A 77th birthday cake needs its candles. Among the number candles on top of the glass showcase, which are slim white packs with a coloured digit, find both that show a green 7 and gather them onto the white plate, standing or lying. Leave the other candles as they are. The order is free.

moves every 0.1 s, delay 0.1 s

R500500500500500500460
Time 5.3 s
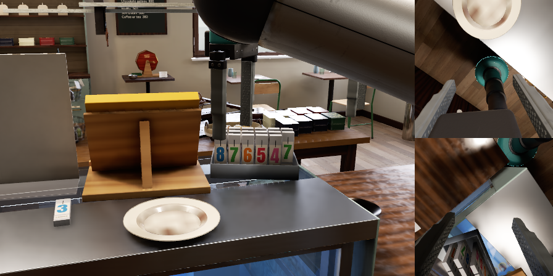C516 R574549465500600500452500413080e635513482 L510543406500600500548500588080e508496340

R497501503500509500460
R493502509500523501460
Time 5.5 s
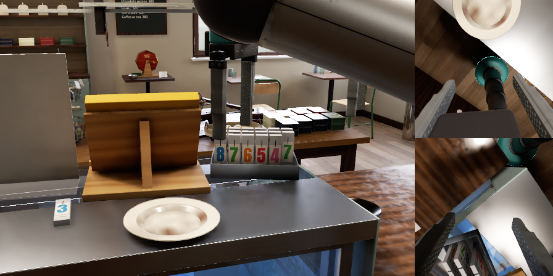C516 R574549465500600500450500413074e635513482 L510543406500600500548500588080e508496340

R489503512500533502460
R487503513500537502460
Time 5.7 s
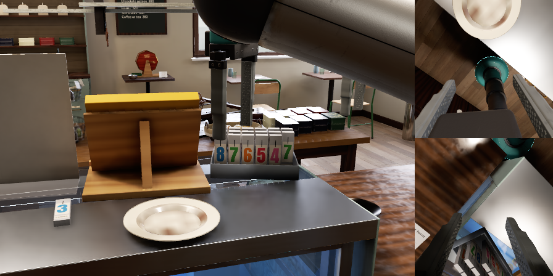C516 R572550467499600500433499426056e635513482 L510543406500600500548500588080e508496340

R487502513499538502467
R487503514499539503500
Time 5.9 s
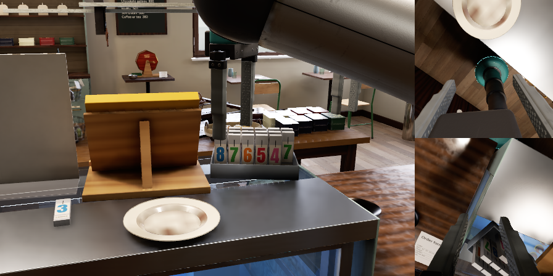C516 R569550470498600500415498447038e633513482 L510543406500600500548500588080e508496340

R487503515499539503500
R486503515498538502500
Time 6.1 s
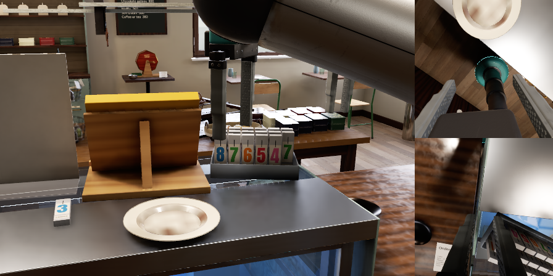C516 R566551473495600500403496475020e632514482 L510543406500600500548500588080e508496340

R486504515498538502500e494498501
R486504516498538502500
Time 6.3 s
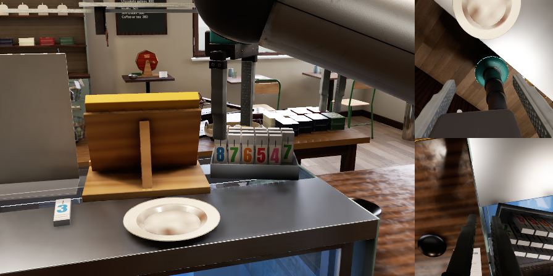C516 R563552476494600500400494503019e631514482 L510543406500600500548500588080e508496340

R486504516498538503500
R487505516498538503500
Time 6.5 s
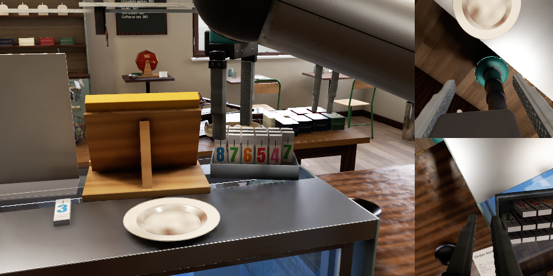C516 R560552480493600500405493532019e629513483 L510543406500600500548500588080e508496340

R488506515497538503500
R487506514496538503500
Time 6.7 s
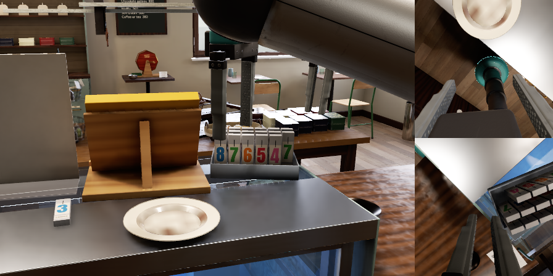C516 R557554483491600501419492558019e628513483 L510543406500600500548500588080e508496340

R487506513496539502500e494498500
R488506512496539502500
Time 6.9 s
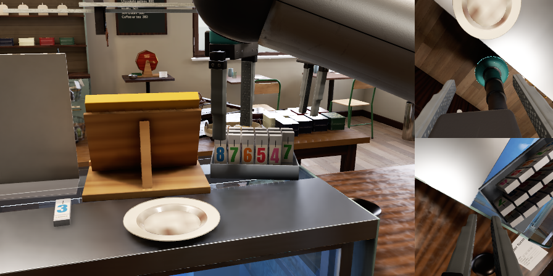C516 R555555486489599500439493579019e626514483 L510543406500600500548500588080e508496340

R489507512496538503500
R488508513496537503500
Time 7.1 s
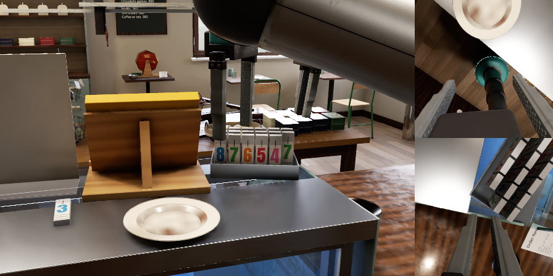C516 R552556489488599500465495593019e625513483 L509543406500600500548500588080e508496340

R488509513496531502500
R489509512497522501500
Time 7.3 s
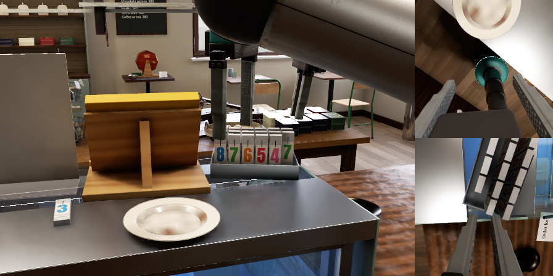C516 R549558492486599501491498600019e624514483 L510543406500600500548500588080e508496340

R492507508499513501500
R497503503
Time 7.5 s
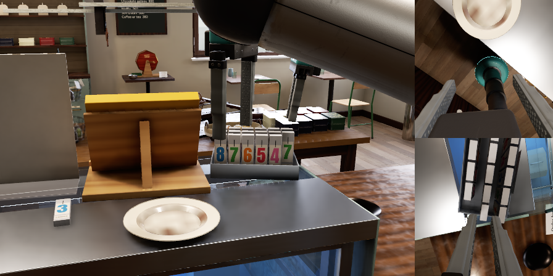C516 R547560494486599500505500600019e621514483 L509543406500600500548500588080e508496340

hold
hold
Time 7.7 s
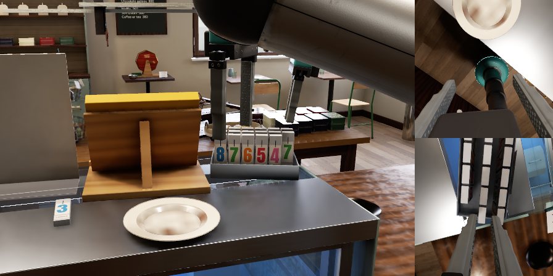C516 R547561495485599501507500600019e621514483 L510543406500600500548500588080e508496340

R500501500
R498507500
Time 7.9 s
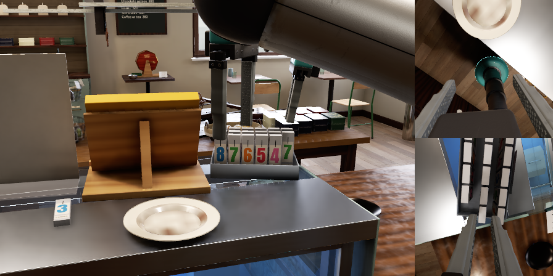C516 R547561495485599501507500600019e621514483 L510543406500600500548500588080e508496340

R497514499
R498520499
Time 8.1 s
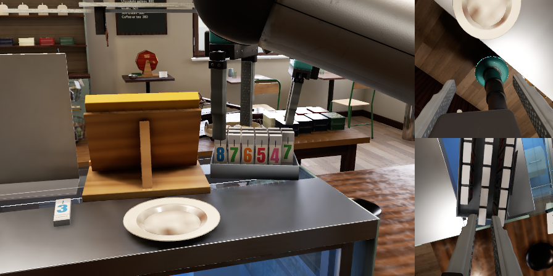C516 R546563495485599501507500600019e621515483 L510543406500600500548500588080e508496340

R499522500
R500520500
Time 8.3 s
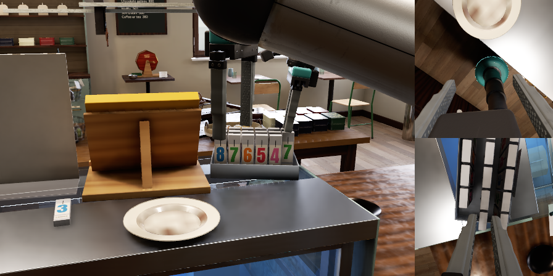C516 R546567494485599501507500600019e621516483 L510543406500600500548500588080e508496340

R500515500
R500509500
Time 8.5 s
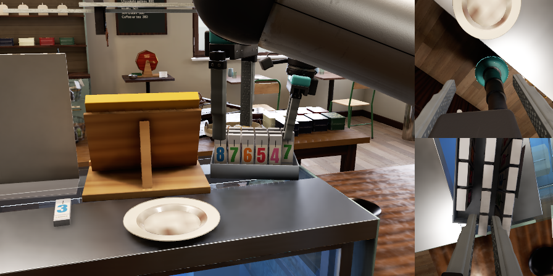C516 R546572494485599501507500600019e621518483 L510543406500600500548500588080e508496340

R501504500
hold
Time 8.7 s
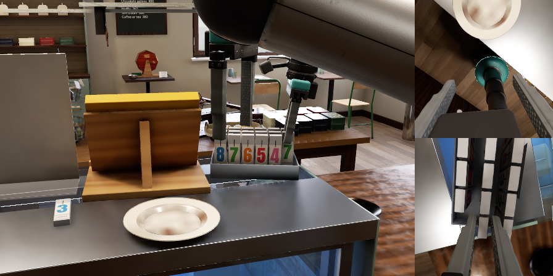C516 R546573494485599501507500600019e621518484 L510543406500600500548500588080e508496340

hold
R500500500500500500481
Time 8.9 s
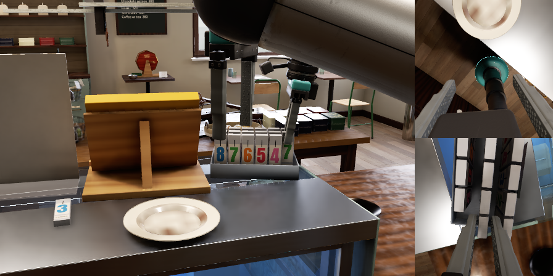C516 R546573494485599501507500600019e622518484 L510543406500600500548500588080e508496340

hold
hold
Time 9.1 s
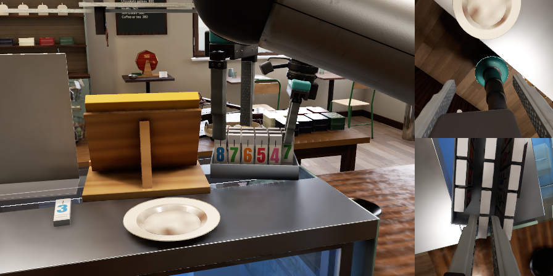C516 R546573494485599501507500600012e622518483 L510543406500600500548500588080e508496340

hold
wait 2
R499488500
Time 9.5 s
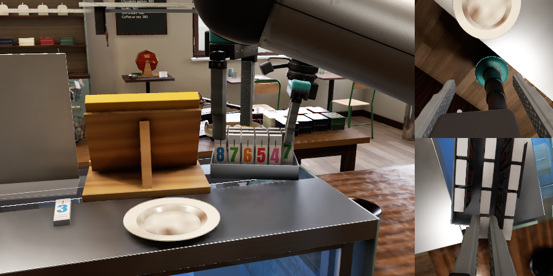C516 R546573494485599501507500600010e622518484 L510543406500600500548500588080e508496340

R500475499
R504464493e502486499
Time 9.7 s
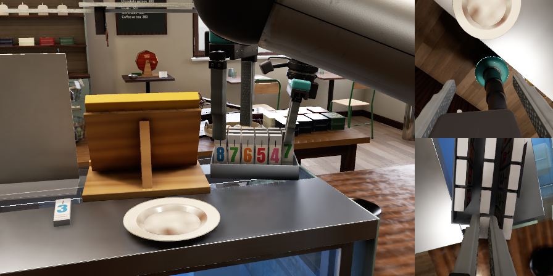C516 R546571494485599501507500600010e621518483 L510543406500600500548500588080e508496340

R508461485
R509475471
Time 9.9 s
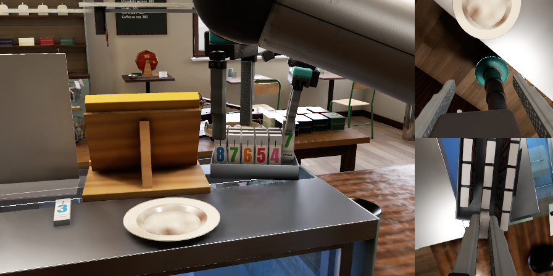C516 R546564493485599501507500600011e622515483 L509543406500600500548500588080e508496340

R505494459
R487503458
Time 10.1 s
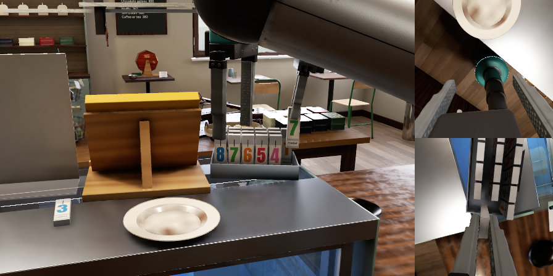C516 R548557487485599502507499600012e623513483 L510543406500600500548500588080e508496340

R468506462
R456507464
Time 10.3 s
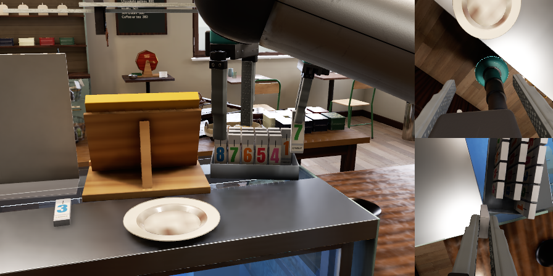C516 R547558478485599502507499600012e621513483 L510543406500600500548500588080e508496340

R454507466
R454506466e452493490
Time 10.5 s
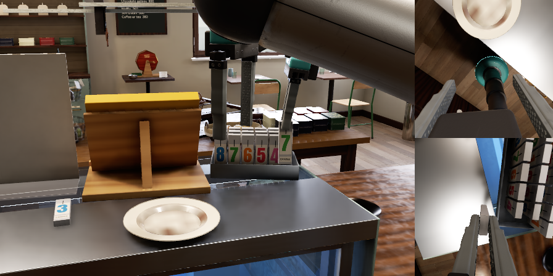C516 R537559470486599501507500600012e611512483 L509543406500600500548500588080e508496340

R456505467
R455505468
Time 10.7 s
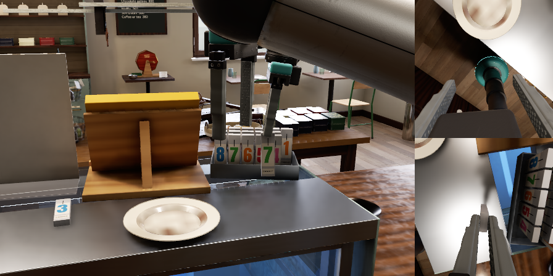C516 R528561463486599501507500600011e601511480 L510543406500600500548500588080e508496340

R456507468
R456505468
